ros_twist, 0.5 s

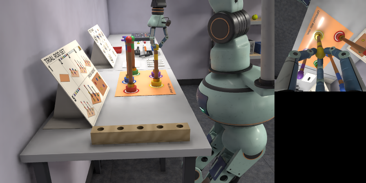R 233 -278 215, 6 3 -100, 100 0 6, 22, tips 0 -19 145, 17 10 146, -17 10 145. Base. Camera 331 947 433, 1 -94 -35, -100 1 -4

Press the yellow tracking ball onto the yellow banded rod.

twist: {linear: {x: 0.000, y: 0.000, z: -0.018}, angular: {x: 0.00, y: 0.00, z: 0.00}}
gripper: {position: 0.008}
thumb: {thumb_x: 0.000, thumb_y: 0.000, thumb_z: 0.000}
index: {index_x: 0.000, index_y: 0.000, index_z: 0.000}
middle: {middle_x: 0.000, middle_y: 0.000, middle_z: 0.000}
cmd_vel: {linear: {x: 0.000, y: 0.000}, angular: {z: 0.000}}
